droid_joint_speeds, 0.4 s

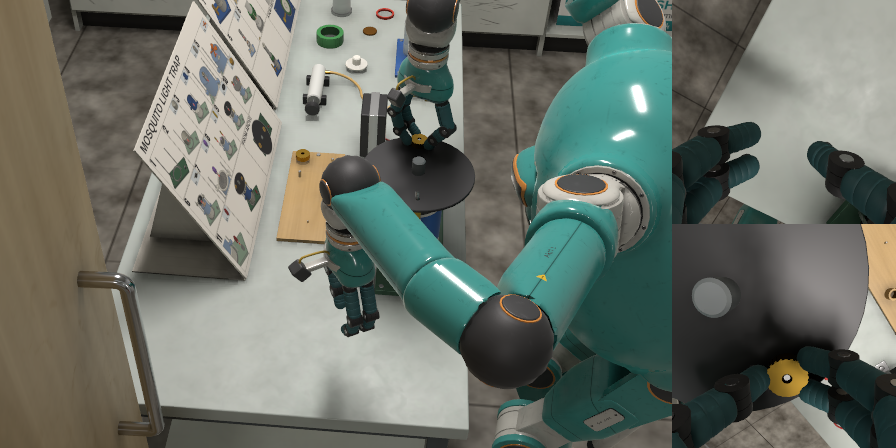R joints 151 44 -96 114 126 -72 112, 340 21 215, 0 0 -100, 94 -34 0, 16, tips 0 -17 145, 12 16 146, -12 16 146. L joints 105 111 -73 132 -73 85 -2, 352 349 151, 0 0 -100, 68 -74 0, 30, tips 0 24 145, 12 -23 146, -12 -23 146. Torso joints 406. Base. Camera 102 1163 1140, 23 -68 -69, -95 -32 1

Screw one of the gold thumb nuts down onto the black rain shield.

[0.17, -0.03, -0.21, -0.02, 0.13, 0.15, 1.63, 0.99, 0.000, 0.000, 0.000, 0.000, 0.000, 0.000, 0.000, 0.000, 0.000, 0.00, 0.00, 0.00, 0.00, 0.00, 0.00, 0.00, 0.76, 0.000, 0.000, 0.000, 0.000, 0.000, 0.000, 0.000, 0.000, 0.000, 0.001, 0.000, 0.000, 0.000]
